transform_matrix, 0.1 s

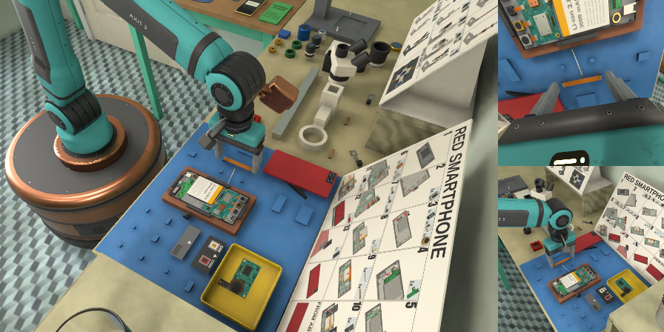R 745 -25 34, 0 0 -100, -100 -6 0, 86. Camera 1005 -427 639, -30 53 -80, 86 52 2
matrix: 0.064 -0.998 0.001 0.745 -0.998 -0.064 -0.001 -0.025 0.001 -0.001 -1.000 0.034; gripper: 0.086

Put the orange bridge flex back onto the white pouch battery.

matrix: 0.064 -0.998 -0.001 0.745 -0.998 -0.064 -0.002 -0.025 0.001 0.001 -1.000 0.029
